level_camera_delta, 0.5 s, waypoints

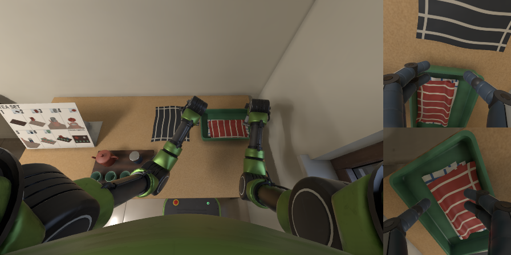R 336 765 481, 3 100 4, -36 5 -93, 53, tips 0 -36 145, 12 35 147, -12 35 147. L 18 755 481, 0 100 4, -7 -4 100, 54, tips 0 35 145, 12 -35 147, -12 -35 147. Base. Camera 1655, 0 88 48, 100 0 0

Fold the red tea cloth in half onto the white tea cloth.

R500527521504496495499t500501500i500499500m500499500 L573523516505505499492t500494500i500505500m500503500 B500500500
